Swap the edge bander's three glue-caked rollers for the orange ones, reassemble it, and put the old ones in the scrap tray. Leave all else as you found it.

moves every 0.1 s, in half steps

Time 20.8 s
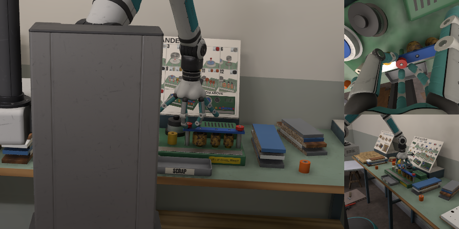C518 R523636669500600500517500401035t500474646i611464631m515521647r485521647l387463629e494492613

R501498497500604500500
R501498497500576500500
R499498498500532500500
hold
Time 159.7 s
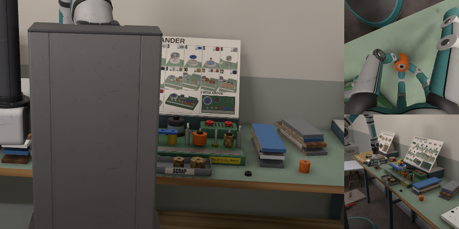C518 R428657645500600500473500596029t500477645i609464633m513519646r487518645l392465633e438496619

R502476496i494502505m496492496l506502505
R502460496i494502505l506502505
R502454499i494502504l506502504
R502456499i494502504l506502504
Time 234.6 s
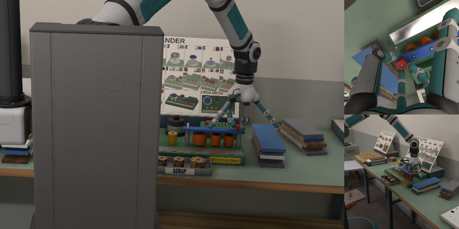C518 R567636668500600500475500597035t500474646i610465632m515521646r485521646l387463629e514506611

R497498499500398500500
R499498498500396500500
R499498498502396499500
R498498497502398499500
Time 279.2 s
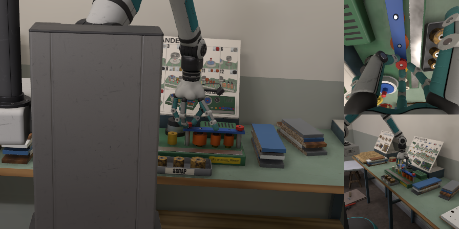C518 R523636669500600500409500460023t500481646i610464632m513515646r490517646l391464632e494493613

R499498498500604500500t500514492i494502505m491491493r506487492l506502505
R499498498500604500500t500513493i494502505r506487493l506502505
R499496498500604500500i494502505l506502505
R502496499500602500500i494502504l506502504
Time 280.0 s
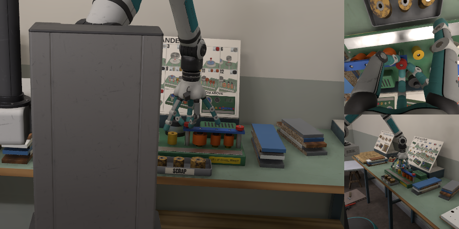C518 R523636669500600500462500592022t500481645i596469642m512515645r490516646l404469642e494493613

R501496497502604499500
R501496497502602499500i496501502r505487493l503501501
R501496497501602502500l503501501
R501498497501604502500
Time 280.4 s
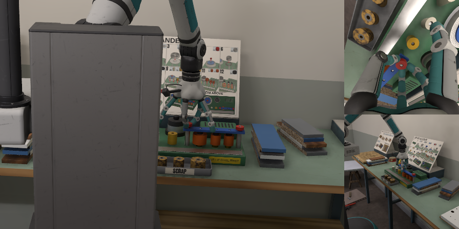C518 R523636669500600500539500592022t500481645i591470644m512515645r489516646l409470644e494493613

R501498497500604500500
R501496497500604500500
R501496497500604500500
R502498496500604500500
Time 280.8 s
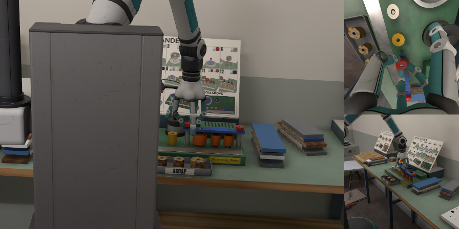C518 R523636669500600500593500536022t500481645i590470645m511515645r489516646l410470645e494493613

R499498496500602500500
R499496496500602500500i499501500m492492495r505487493l501501501
R499496496500604500500
R499498496500604500500
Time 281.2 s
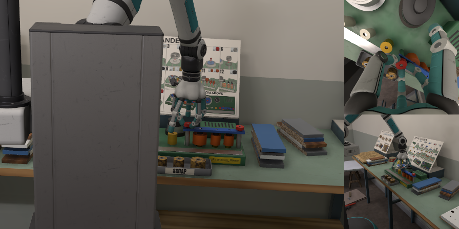C518 R523636669500600500591500459022t500481646i589471645m511515646r489516646l411471645e494493613

R499498496500604500500
R499496496500604500500
R498498497500602500500
R498498497500602500500
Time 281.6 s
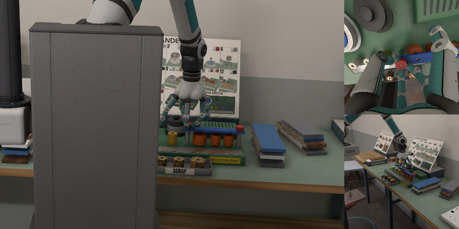C518 R523636669500600500534500406022t500481646i589471645m511515646r489516646l411471645e494493613

R498496497500604500500
R499498498500592500500
R499498498500550500500
R499496498500514500500
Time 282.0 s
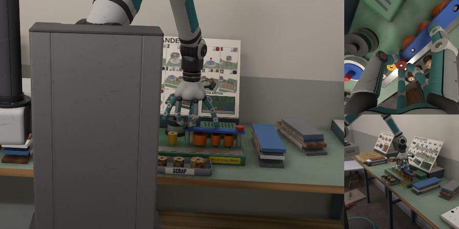C518 R523636669500600500474500404022t500481646i589471645m511515646r488515646l411471645e494493613

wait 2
Rt500509495m495495496r503491495
Rt500502499m499499499r501498499
Rt500499500m500501500r500501500
R499498498500492500500
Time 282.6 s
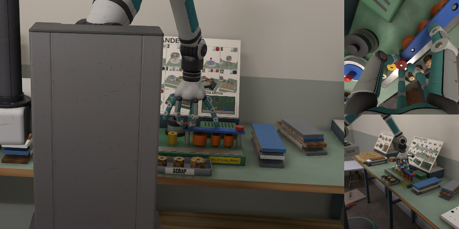C518 R523636669500600500474500403025t500480646i589471645m512517646r488517647l411471645e494493613

R499498498500454500500t500499500m500501500r499500500
R499498498500416500500t500499500m501501500r499500500
R499498498500400500500t500497500m503502500r498503500
R499498498502398499500t500497499r498503499
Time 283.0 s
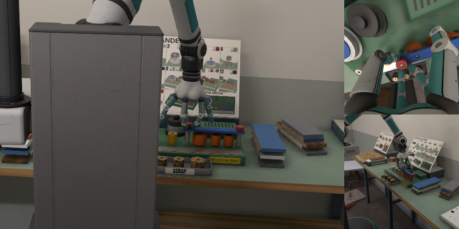C518 R523636669500600500526500403028t500478646i589471645m512518646r487518647l411471645e494493613

R499498498502396499500t500497500i507498497m502502500l493498496
R499498496500396500500i515495491m501502500r499502500l487496492
R499498496498398501500t500499501i516495491l484495491
R501498497500398500500t500499501i514495490m501501501l485495490
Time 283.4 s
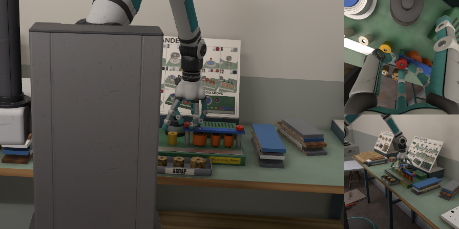C518 R523636668500600500592500460034t500475646i604467637m514520646r485520646l397467638e494493613

R500498500500396500500i510496492l488496491
R499498498500396500500t500499500i505498495m501501500l495498495
R499500498500396500500i507498494l494498494
R501498497500398500500l496498496
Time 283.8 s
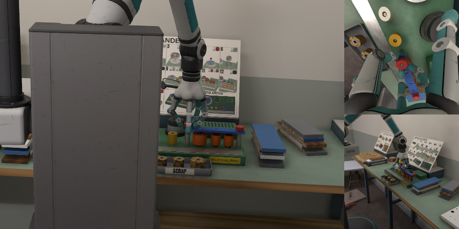C518 R523636669500600500593500538035t500474646i609465633m515521646r485521646l389464631e494493613

R501498497500398500500i506498494l497499497
R499498498500396500500i503499497
R499498498500396500500
R499498498500398500500i503499497
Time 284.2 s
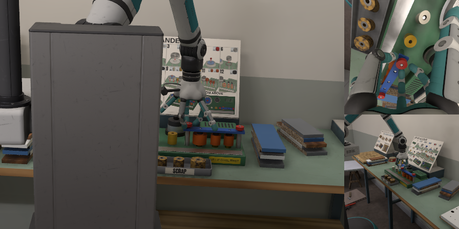C518 R523636669500600500538500593036t500474646i611464631m515521646r485521646l387464629e494493613

R501498497500398500500i503499497
R501498497500396500500
R499498498500396500500
R499498498500398500500
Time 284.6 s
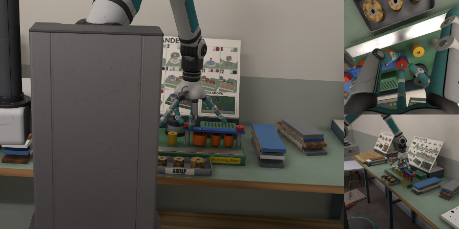C518 R523636669500600500460500592036t500474646i612464630m515521646r485521646l387464629e494493613

R499498498500398500500
R499498498500396500500
R499498498502396499500
R501498497502398499500
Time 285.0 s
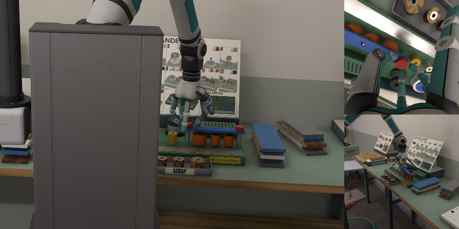C518 R523636669500600500407500536036t500474646i612464630m515521646r485521646l387464629e494493613

R501498497500398500500
R499498498500396500500
R499500498500396500500
R499498498500398500500
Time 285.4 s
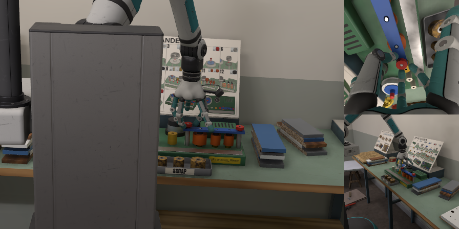C518 R523636669500600500409500458036t500474646i612464630m515521646r485521646l387464629e494493613

R499498498500398500500
R501498497502424499500
R501498497502466499500
hold
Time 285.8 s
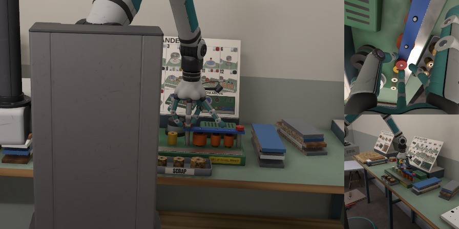C518 R523636669500600500436500423036t500474646i612464630m515521646r485521646l387464629e494493613

hold
Ri501500499
Rt500503500m498498500r502498500
R498498497500502500500t500505500m498497500r502497500
Rm498497500r503496500
R499498498500508500500t500505500m498496500r503496500
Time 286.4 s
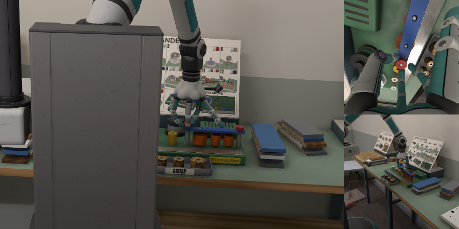C518 R523636668500600500435500424029t500478646i611464631m514519646r487518646l387464629e494493613

R499498498500544500500t500505500m497497500r503496500
R499500498500584500500t500502500m497497500
R501500497500600500500t500503499m499499500r501498499
R501498497500604500500t500509495i499500500m496495497r503493496l503501503
